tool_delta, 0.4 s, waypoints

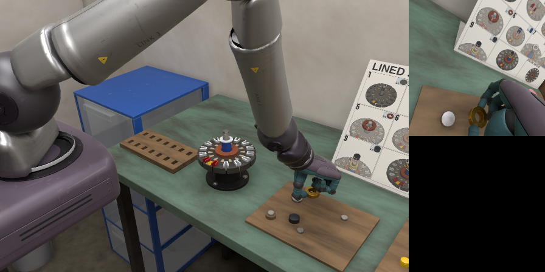R 217 553 688, 0 100 0, 92 0 40, 16, tips 18 24 107, 17 68 107, 6 44 66, -10 40 59, -21 40 54. Base. Camera 592, -3 48 87, 100 6 0

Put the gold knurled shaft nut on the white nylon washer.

R555470414501508492485t499505498i501493498m500501496r499502497l500501498
